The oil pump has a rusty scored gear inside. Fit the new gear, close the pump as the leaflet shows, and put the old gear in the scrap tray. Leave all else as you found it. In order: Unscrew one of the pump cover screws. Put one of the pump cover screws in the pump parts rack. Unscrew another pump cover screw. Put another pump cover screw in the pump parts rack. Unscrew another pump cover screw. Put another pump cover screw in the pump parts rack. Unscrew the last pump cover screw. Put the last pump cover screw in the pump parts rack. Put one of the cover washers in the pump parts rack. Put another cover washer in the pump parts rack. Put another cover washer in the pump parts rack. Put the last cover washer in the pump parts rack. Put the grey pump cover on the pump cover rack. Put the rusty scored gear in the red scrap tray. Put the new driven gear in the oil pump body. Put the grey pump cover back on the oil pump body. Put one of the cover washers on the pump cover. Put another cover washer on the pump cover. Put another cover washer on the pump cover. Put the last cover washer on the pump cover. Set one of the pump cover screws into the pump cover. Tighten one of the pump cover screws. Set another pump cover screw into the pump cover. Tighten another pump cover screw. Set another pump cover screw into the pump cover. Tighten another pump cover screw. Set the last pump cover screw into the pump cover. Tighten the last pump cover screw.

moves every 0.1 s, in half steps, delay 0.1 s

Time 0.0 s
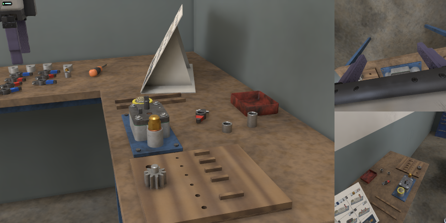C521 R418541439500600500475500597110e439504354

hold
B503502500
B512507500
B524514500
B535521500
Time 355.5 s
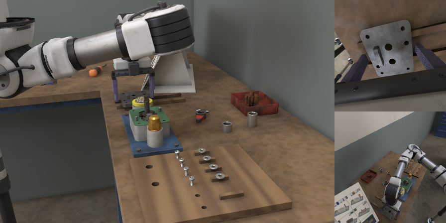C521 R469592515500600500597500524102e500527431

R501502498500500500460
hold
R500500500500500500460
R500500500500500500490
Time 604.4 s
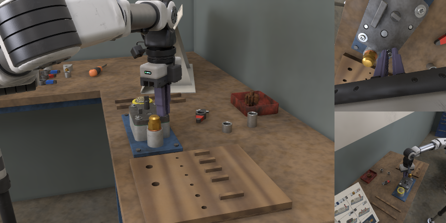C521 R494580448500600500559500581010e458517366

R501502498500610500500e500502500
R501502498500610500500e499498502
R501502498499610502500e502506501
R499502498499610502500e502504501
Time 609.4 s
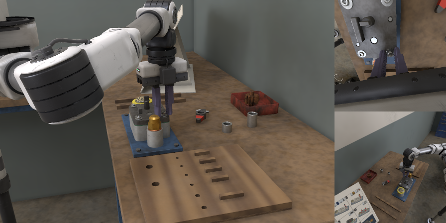C521 R494580448500600500587500549018e464535365

R500500500500392500500e502510501
R500500500500390500500e498500499
R500498500500390500500e498496499
R500498500500390500500e502502501
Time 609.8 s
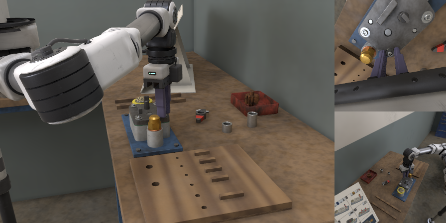C521 R495580448500600500525500597018e463535365

R500500500500390500500e500496500
R501500498500392500500
R499500498500394500500
R500502500500402500500
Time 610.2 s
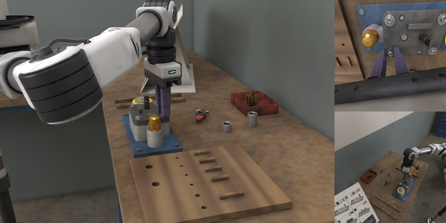C521 R495580448500600500449500586018e463535364

R499502502498414499500
R499500502500436500500
R500500500500458500500
R502500501500480500500
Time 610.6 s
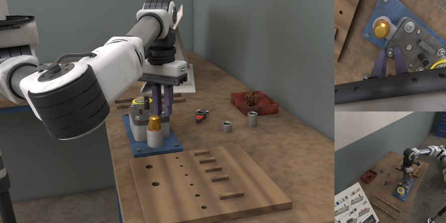C521 R495580448500600500411500545018e465541365

R500500500
hold
hold
R500500500500500500482
hold
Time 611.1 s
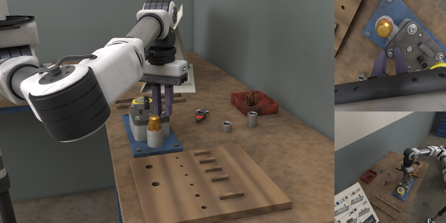C521 R495580448500600500409500540018e465541365

hold
hold
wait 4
R500500500500502500500
R500500500500512500500
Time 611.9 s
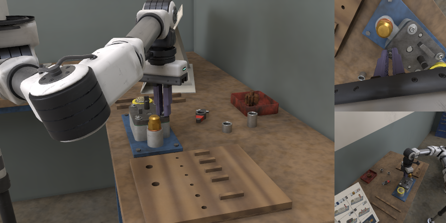C521 R495580448500600500409500541010e465541365

R499500502500524500500
R499500502500546500500
R501500502500568500500e494472498
R502500501500588500500
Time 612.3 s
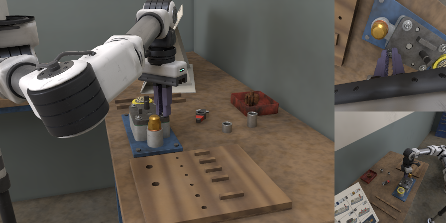C521 R495580448500600500422500562010e465540365

R502500501500602500500
R502500501500608500500
R502500501500610500500
R502500501501610498500
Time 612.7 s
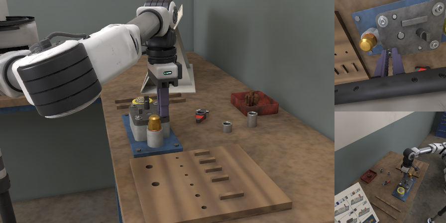C521 R494580448500600500483500599010e463533365

R500500500501610498500
R501500498500610500500e483454501
R501500498500608500500
R501500498500608500500
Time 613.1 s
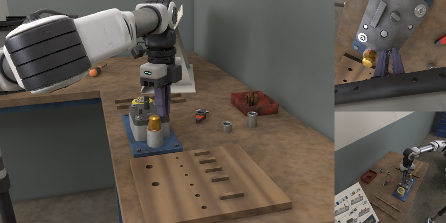C521 R494580448500600500559500580010e460524365

R501500498500610500500
R499500498498610499500e493484502
R499500498498610499500e497492503
R499500498500610500500e500498500
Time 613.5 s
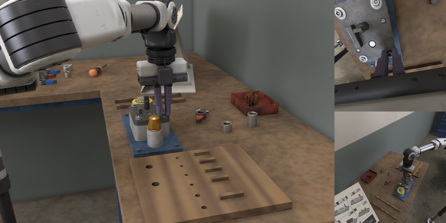C521 R494580449500600500599500514010e458517366

R499500498500610500500e500498500
R499500498499608502500e502506499
R499500498499608502500e500502500
R499500498499610502500e498494501
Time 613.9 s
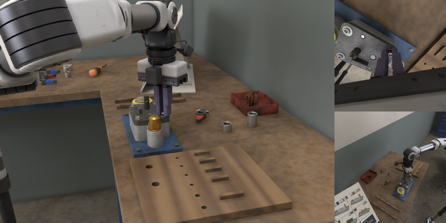C521 R494580449500600501579500438010e458517366

R499500498499610502500e500502500
R499500498498608501500e500502500
R499500498498608499500e502508499
R499500498500610500500e498494499
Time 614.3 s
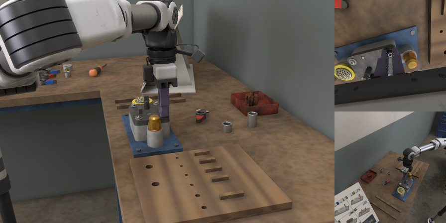C521 R495580449500600500501500400010e458518366

R498500499500610500500e502502499
R498500499499610502500e499496502
R498500499499606502500e500500500
R498500499500598500500e500502500
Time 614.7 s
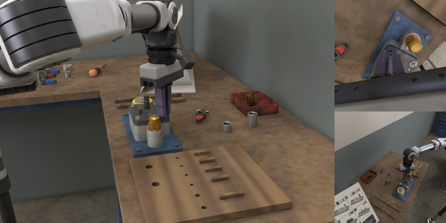C521 R495580449500600500436500423010e458517366

R498500499500584500500e498494501
R498500499500564500500e495484505
R498500499500542500500
R498500499499520502500
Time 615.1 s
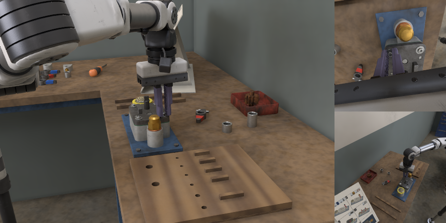C521 R495580449501600500405501468010e457515366

hold
hold
R499500502500500500514
R499500502500500500508
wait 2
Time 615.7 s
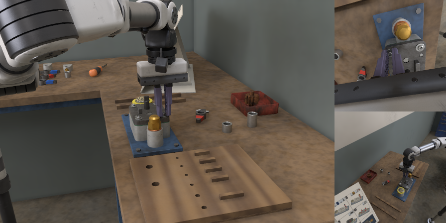C521 R495580448500600500403500474010e457514367

hold
R500500500
R500500500500498500500
R500500500500490500500
R500500500500476500500
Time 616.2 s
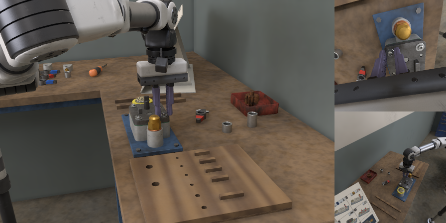C521 R495580449500600500404500473018e457514367

R500500500500452500500
R500500500500432500500
R501500498500412500500
R501500498500398500500
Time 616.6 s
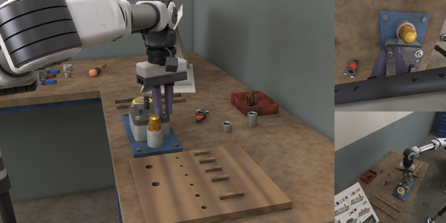C521 R495580449500600500422500438018e459520365

R500500500500392500500e516548494
R500500500500392500500
R500500500500392500500
R500500500500390500500
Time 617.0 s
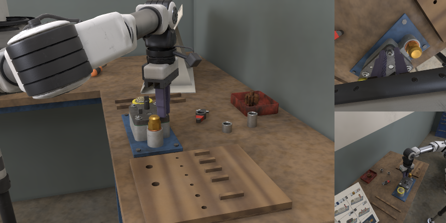C521 R494580449500600500489500401018e462529364

R499500502500390500500
R499500502500390500500
R500500500500392500500e502508501
R501500498500392500500e500500500
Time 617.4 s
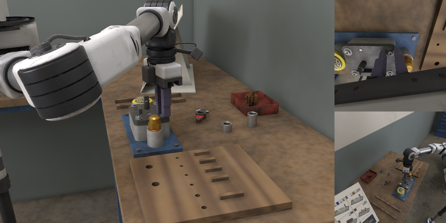C521 R494580449500600500564501423018e463534365

R501500498500390500500e504512501
R500500500500390500500e500498500
R499502502500392500500e498496499
R500500500500392500500e500502500
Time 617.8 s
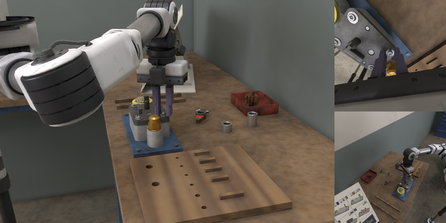C521 R494580448500600500598500482018e464535365

R500500500500390500500e498494499
R500500500500390500500
R498500499500390500500e502510501
R500500500500390500500e498496499
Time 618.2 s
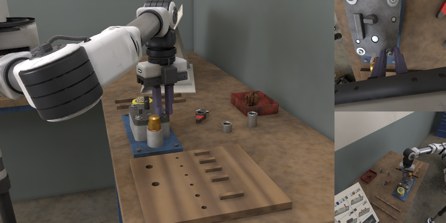C521 R494580448500600500582500558018e464535365

R502500501500392500500e500498500
R500500500500392500500e500494500
R500500500500390500500e498494499
R501500498500390500500e502506501
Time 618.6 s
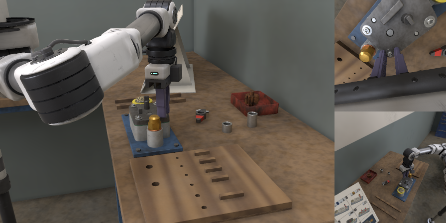C521 R495580448500600500506500600018e463534364

R501500498500390500500e501504502
R502498501500392500500e499494502
R499500502500402500500e501504502
R500500500500416500500e507518504
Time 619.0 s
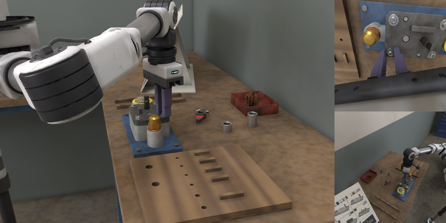C521 R495580448500600500440500580018e463534364

R500500500500438500500
R499500502500458500500
R498502499500478500500
R500500500
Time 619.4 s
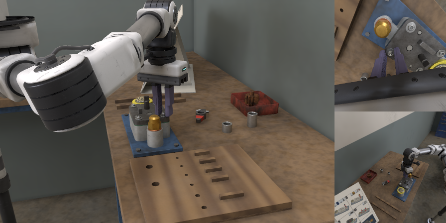C521 R495580449500600500410500543018e465538365

hold
hold
R500500500500500500482
hold
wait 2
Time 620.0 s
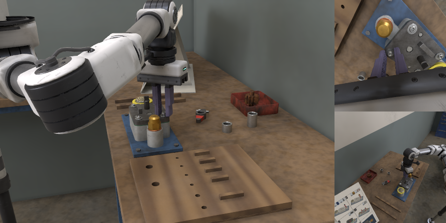C521 R495580448500600500408500540018e465538365

hold
hold
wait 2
R500500500500502500500
R500500500500512500500
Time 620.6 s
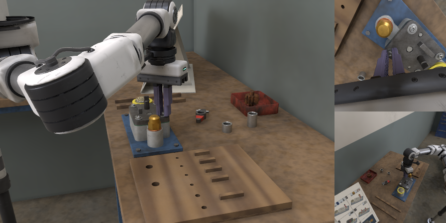C521 R495580448500600500408500540010e465538365

R500500500500526500500
R500500500500546500500
R500500500500566500500
R500500500500588500500
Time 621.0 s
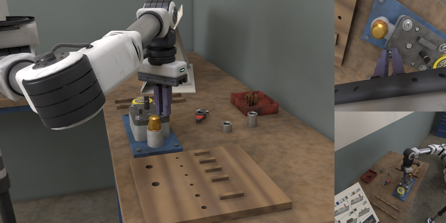C521 R495580448500600500426500567010e464535365

R500500500500602500500
R500500500500608500500
R500500500500610500500e487456503
R500500500500610500500e486452504
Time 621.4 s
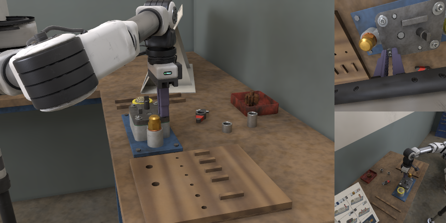C521 R495580448500600500484500599010e462530364

R500500500500608500500
R500500500500608500500
R500500500500610500500
R500500500500610500500
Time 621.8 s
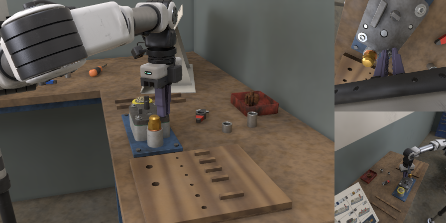C521 R494580448500600500559500581010e459521365

R500500500500608500500e495488503
R500500500500608500500e500502500
R500500500500610500500e502510499
R500500500500610500500e498494501
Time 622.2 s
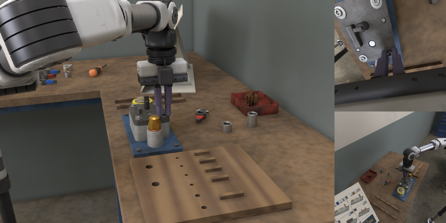C521 R494580448500600500599500514010e458517366

R500500500500610500500e501504498
R499500498500610500500e498498499
R499500498500608500500e503510497
R499500498500608500500e500498500
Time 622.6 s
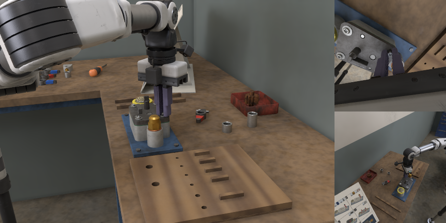C521 R494580449500600500579500438010e458517366

R498500499500610500500e500500500
R498500499500610500500e499498502
R498500499499610502500e499494504
R498500499499610502500e501500502
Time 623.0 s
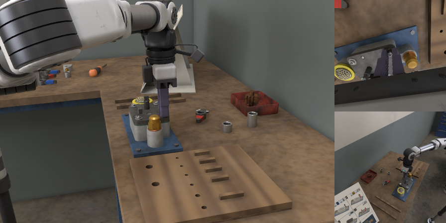C521 R494580449501600501511500401010e458517366

R498500499500608500500e502500501
R498500499500608500500e504508499
R498500499500608500500e499494502
R498500499499600502500e502506501
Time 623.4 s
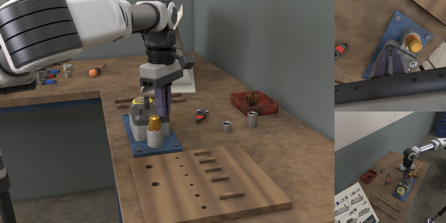C521 R495580449501600500429500429010e458517366

R498500499500586500500e502506501
R498500499500562500500e498500499
R498502499500542500500
R500502500500522500500
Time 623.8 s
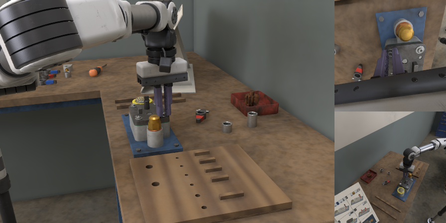C521 R495580449501600500405500468010e458517366

hold
hold
R498502499500498500514
R498502499500498500508
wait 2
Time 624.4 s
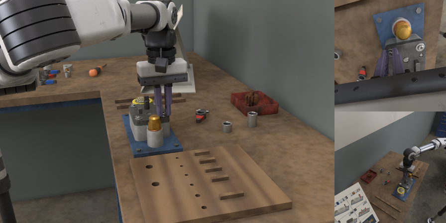C521 R495580449501600500403501474013e458516366

R500502500500498500500
R502500501500488500500
R500498500500476500500
R500498500500454500500
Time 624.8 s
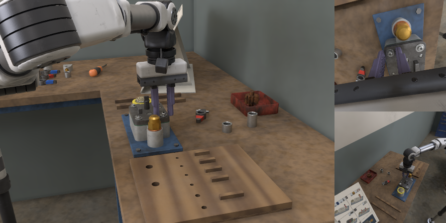C521 R495580449500600500405500468023e458517366

R500500500500432500500
R500500500500412500500
R500500500500398500500
R500500500500392500500e516546496
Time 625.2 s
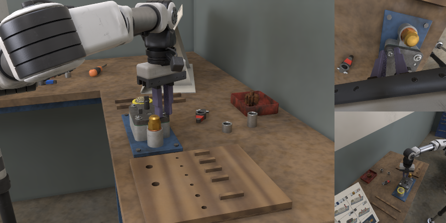C521 R494580449500600500435500424018e460523365

R500500500500392500500e516546500
R500502500500392500500e514542502
R500502500500390500500e512538501
R500500500500390500500e510536501
